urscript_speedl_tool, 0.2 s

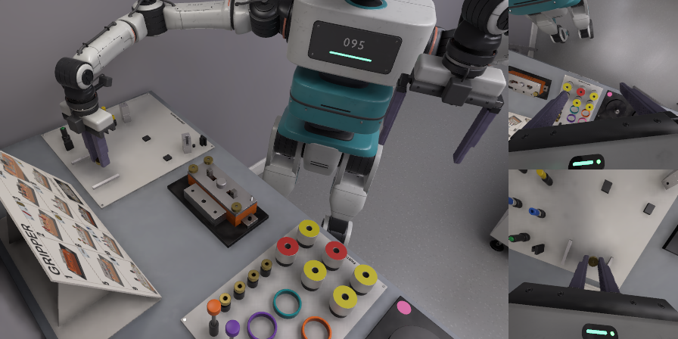R -359 716 723, 0 100 0, 85 0 -52, 24. L 349 439 526, 0 100 0, 96 0 -29, 128. Base. Camera 1613, 5 71 71, 100 -8 0

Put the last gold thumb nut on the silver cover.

speedl(in_tool([0.011, 0.034, -0.207, 0.00, -0.01, -0.08]), a=5) # right
rq_move(255) # right
speedl(in_tool([0.000, 0.000, 0.000, 0.00, 0.00, 0.00]), a=5) # left
rq_move(0) # left
set_base([0.000, 0.000, 0.00])
